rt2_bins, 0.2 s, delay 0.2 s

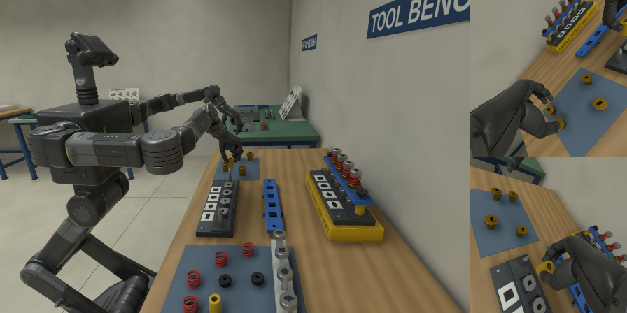R 479 116 986, -2 2 -100, 80 60 -1, 18, tips 15 30 124, 24 63 125, 6 64 125, -10 43 56, -22 42 51. L 456 419 1022, 0 0 -100, -96 29 0, 45, tips 15 -17 125, 24 -77 126, 6 -77 125, -10 -40 66, -21 -39 59. Base. Camera 591 -853 1359, -9 93 -35, 100 8 -4

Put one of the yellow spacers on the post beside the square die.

0 127 134 126 128 128 128 245 128 128 128 128 128 128 128 128 128 128 128 128 128 128 128 128 128 128 128 128 128 134 128 128 128 128 128 128 128 128 128 128 128 128 128 128 128 128 128 128
